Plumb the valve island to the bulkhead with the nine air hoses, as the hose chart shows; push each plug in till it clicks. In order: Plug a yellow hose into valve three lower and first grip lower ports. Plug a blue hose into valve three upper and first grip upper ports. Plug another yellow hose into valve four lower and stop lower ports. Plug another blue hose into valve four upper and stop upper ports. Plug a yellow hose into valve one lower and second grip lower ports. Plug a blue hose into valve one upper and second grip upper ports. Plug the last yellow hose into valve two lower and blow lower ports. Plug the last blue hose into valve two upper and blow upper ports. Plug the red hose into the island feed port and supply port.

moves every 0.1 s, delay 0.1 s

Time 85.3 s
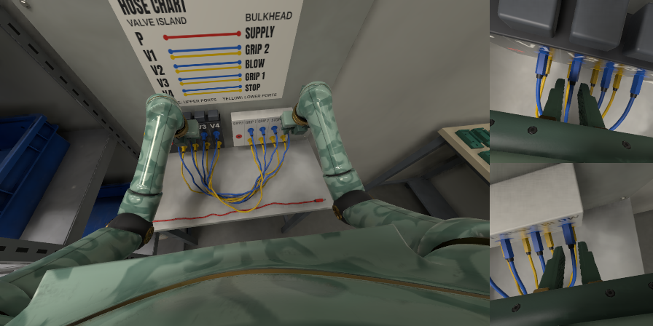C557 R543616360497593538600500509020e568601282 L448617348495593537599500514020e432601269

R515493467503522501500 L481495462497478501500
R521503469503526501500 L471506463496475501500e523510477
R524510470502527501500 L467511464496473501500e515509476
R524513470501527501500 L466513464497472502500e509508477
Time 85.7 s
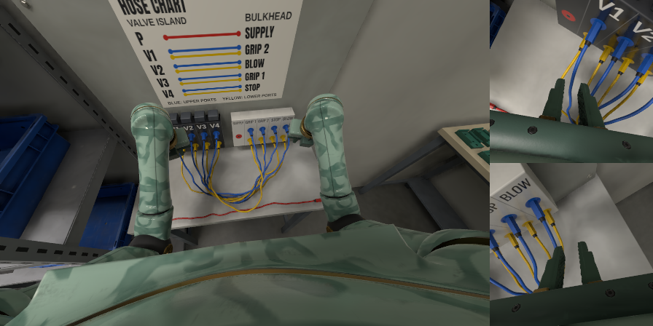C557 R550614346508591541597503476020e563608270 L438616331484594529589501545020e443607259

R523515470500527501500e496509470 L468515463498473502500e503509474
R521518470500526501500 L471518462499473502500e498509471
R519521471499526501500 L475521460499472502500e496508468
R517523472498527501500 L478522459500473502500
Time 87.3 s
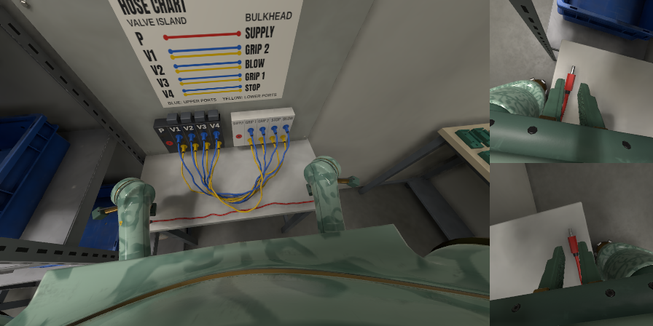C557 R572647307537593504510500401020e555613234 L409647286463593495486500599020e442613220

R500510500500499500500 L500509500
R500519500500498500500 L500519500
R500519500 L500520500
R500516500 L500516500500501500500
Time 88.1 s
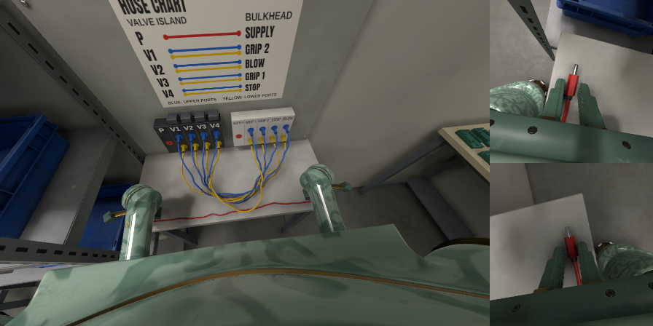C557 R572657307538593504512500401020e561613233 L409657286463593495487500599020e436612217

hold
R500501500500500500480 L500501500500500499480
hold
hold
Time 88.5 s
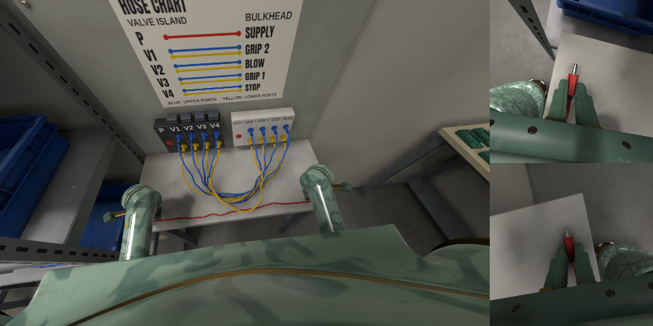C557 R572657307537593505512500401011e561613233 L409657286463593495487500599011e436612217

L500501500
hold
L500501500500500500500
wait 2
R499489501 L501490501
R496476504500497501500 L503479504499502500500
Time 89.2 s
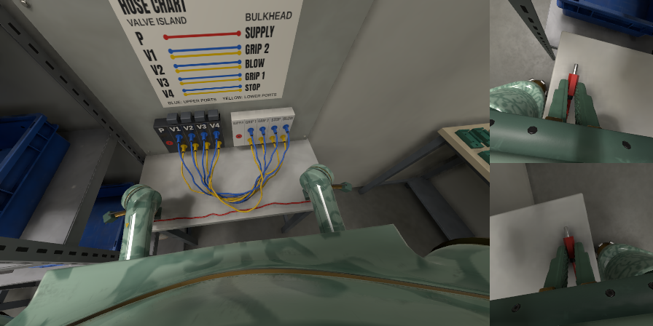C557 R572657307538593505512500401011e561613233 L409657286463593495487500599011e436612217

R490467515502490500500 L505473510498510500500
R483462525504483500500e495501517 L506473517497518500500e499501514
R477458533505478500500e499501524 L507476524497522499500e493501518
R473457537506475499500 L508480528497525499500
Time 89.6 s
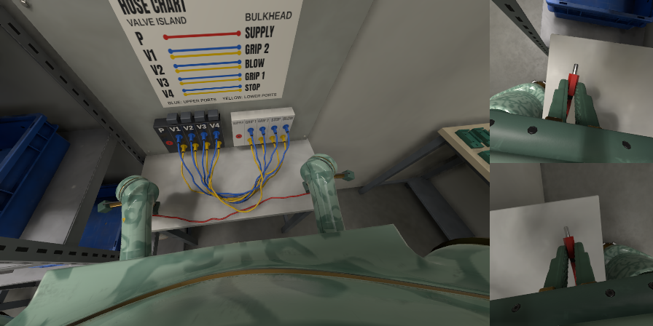C557 R567643313535593513527504404011e557613237 L411647290463593499502502600011e439613222

R470459538506474498500 L508483529498526498500
R466461536506473498500 L508484530498526498500
R457466532504473498500e495496533 L509486531499526498500e483498521
R449473527502473497500 L510486531500526498500e479497520
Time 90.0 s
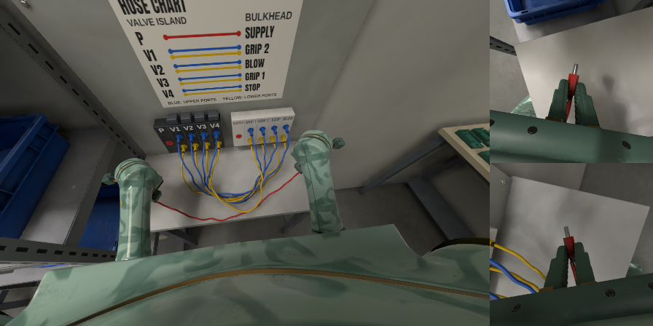C557 R554625330528590534562510422011e555613251 L414639303466594509540506591011e435613231

R443481520500473497500 L509486531501526498500
R439488514499473498500 L509487531502525498500
R437492511497472498500e483490524 L509487531502526498500
R437494511495472498500e481488527 L510487531503526498500
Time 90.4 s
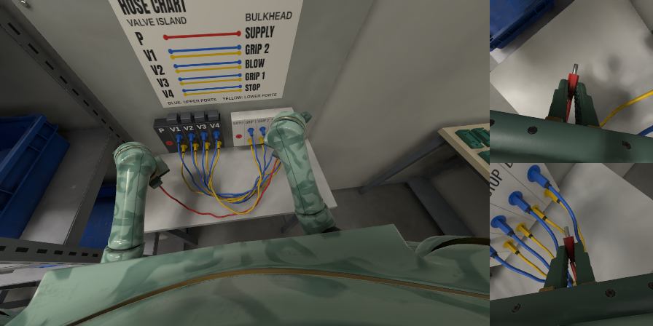C557 R529616339517588544589506454011e548609263 L419633317474594521573504568011e426611240

R437495511494473498500e479485528 L510488532503526499500
R440499512494474499500 L510489532503526499500
R456514515495477500500 L508492530503524499500
R474529518497482501500 L505497528503520499500
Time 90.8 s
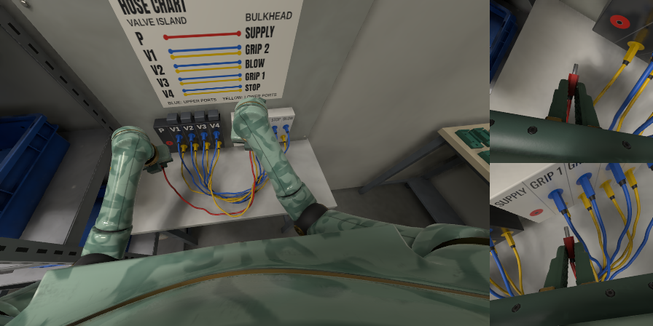C557 R502614345503591540600499494011e540603276 L423628331487594533594501534011e416607250

R489531517498490502500 L503501527502514499500
R497526513 L501504523501508499500
R499515506500499501500 L499503513501504500500
R500505501 L499500503501501500500
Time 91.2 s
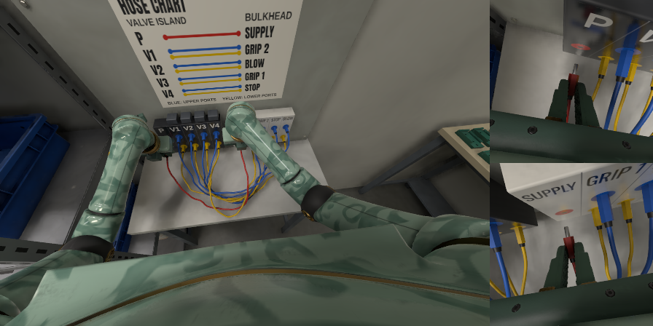C557 R495626352496593537599500511011e546599284 L425628343496593537599500512011e411602257

R501501499 L500499499
hold
hold
hold
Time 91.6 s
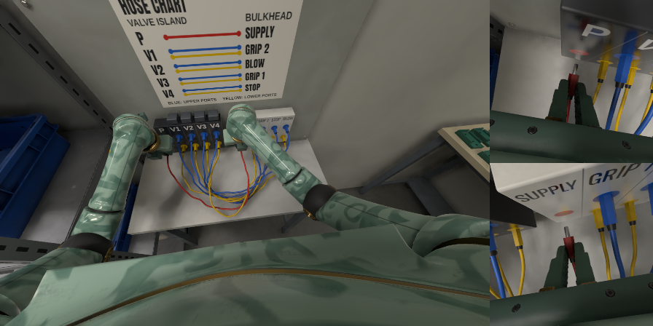C557 R495627353496593537599500512011e547599285 L425628344496593538599500511011e411602258

hold
hold
hold
R499500506 L499499505
R499500512 L499499510
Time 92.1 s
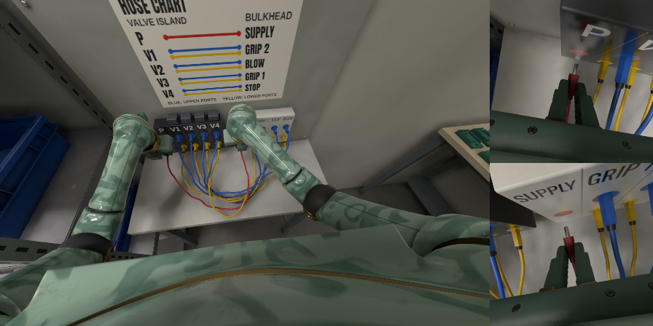C557 R495627353496593537599500512011e547599285 L425628344496593537599500511011e411602258

R499499513 L499499512
R499499511 L498499511
R499499506 L499499506
hold
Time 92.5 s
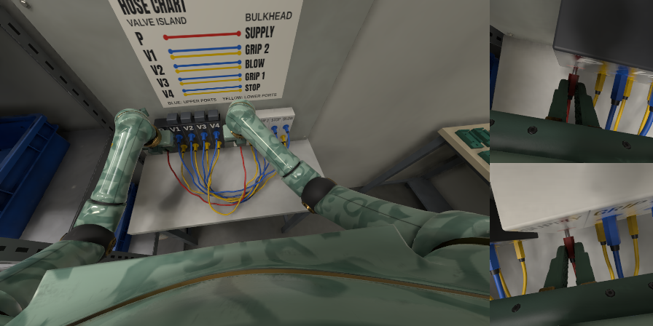C557 R494627358496593537599500512011e546597288 L424628349496593537599500511011e411600262

hold
R499500506 L500500506
R499500511 L499500511
R498500513 L499500513
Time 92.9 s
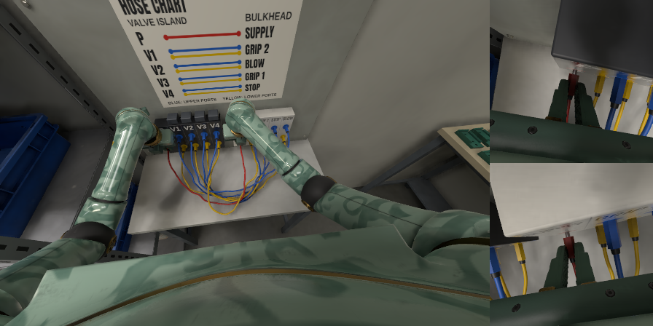C557 R494627360496593537599500512011e545596290 L424628351496593537599500511011e412600264

R498500514 L499500514
L499500511
hold
hold
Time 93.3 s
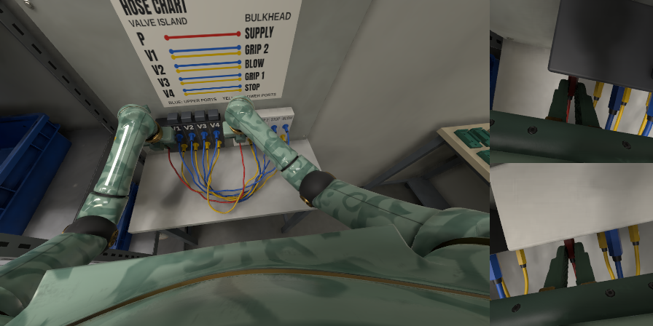C556 R494627363496593536599500512011e544594293 L423628353496593536599500511011e412599268

R499500503 L500500504
R500500499e507504497 L501500499
R500500498 L501500498
R500500498 L501500498
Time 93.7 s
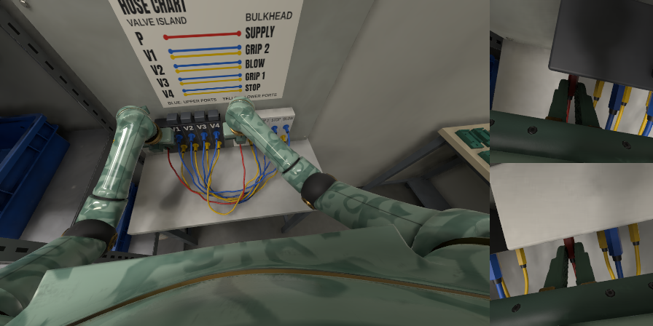C557 R494627360496593537599500511011e546595290 L424628351496593537599500511011e412599264

hold
hold
R500500500500500500515 L501500500499500500515
R500500501500500500510 L501500501499500500510
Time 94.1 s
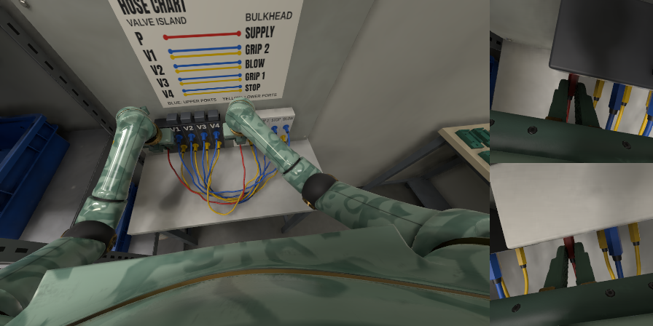C557 R494627360496593537599500511011e546595290 L424628351496593538599500511012e412599263

L500499501
R500498499 L500498499
R501490494501500500500 L500490494501500500500
R502481489502500500500 L501481489503500500500
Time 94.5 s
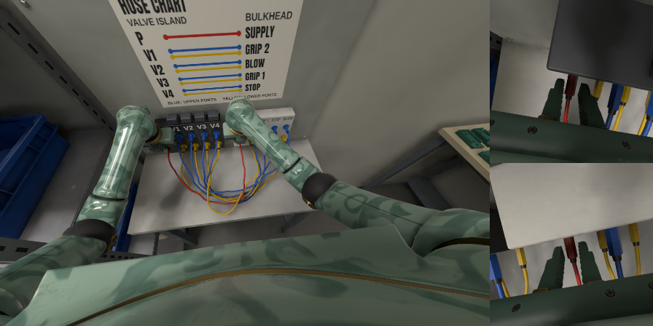C557 R494627360496593537599500511021e546595290 L424627351496593537599500511021e412599264

R502471484506500501500 L502471484506500500500
R502464481509500501539 L504465480509500501539
R504461475511501501500 L507462475511500502500
R504463469512501501500 L512464471512500502500
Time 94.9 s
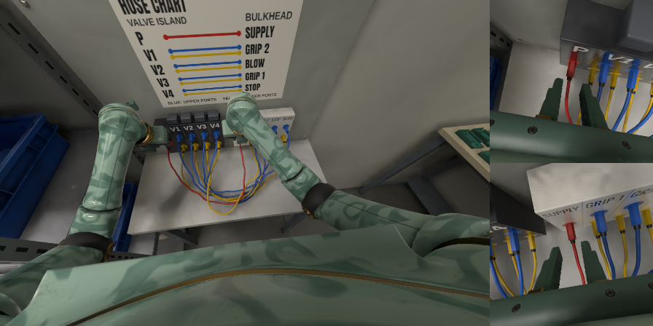C557 R495613353494588547599500512044e546599285 L425614344495588547599500511041e411601259

R505469466511501501500e500513477 L515470470511500501500
R505476467510501501500 L516477471510500501500
R504483473508500500500 L514483476508500501500
R503488480505500500500 L511488482505500501500
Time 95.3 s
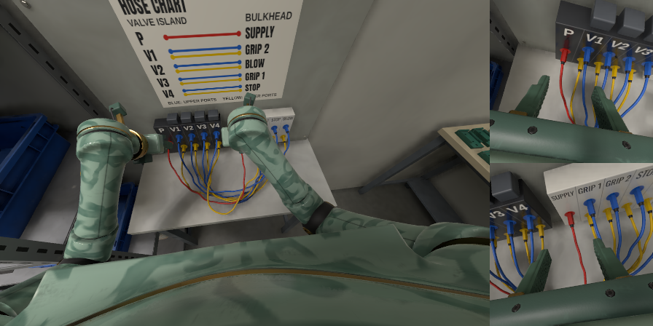C557 R497601338493579561599501511060e546605275 L432601331493579561599500511060e411605250

R502493489503500500500 L506494490502500500500
hold
L501500500500500500500
hold
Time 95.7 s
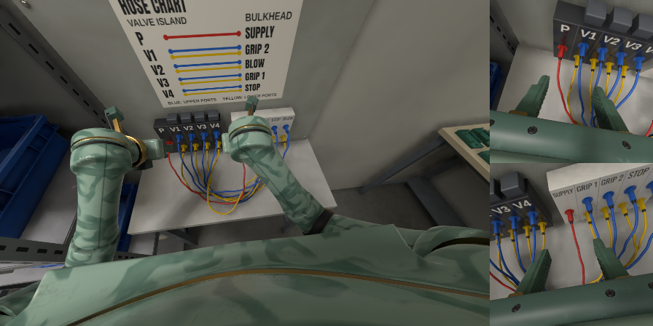C557 R497598334492576564599500512060e546606271 L434599327493577564599500511060e413607246

hold
hold
hold
hold
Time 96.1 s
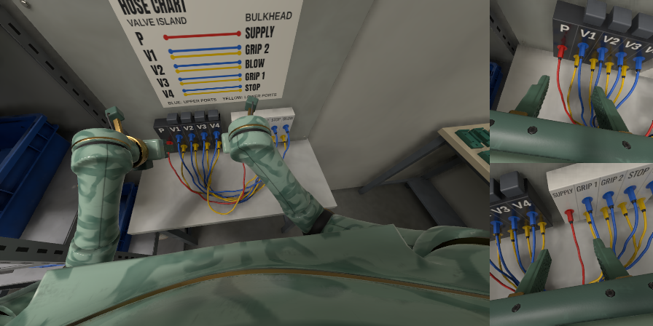C557 R497598334493577564599500512060e546606271 L434599327493577564599500511060e413607246

hold
hold
hold
hold
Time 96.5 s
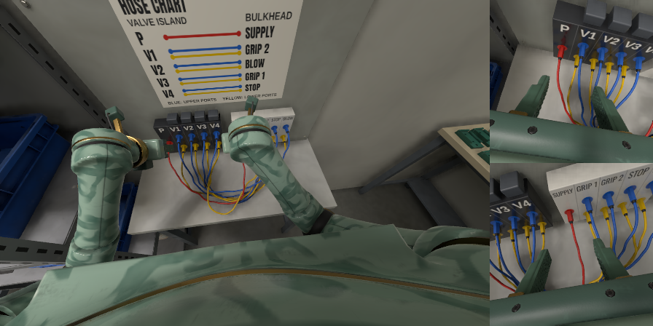C557 R497598334493577564599500512060e546606271 L434599327493577564599500511060e413607246

done
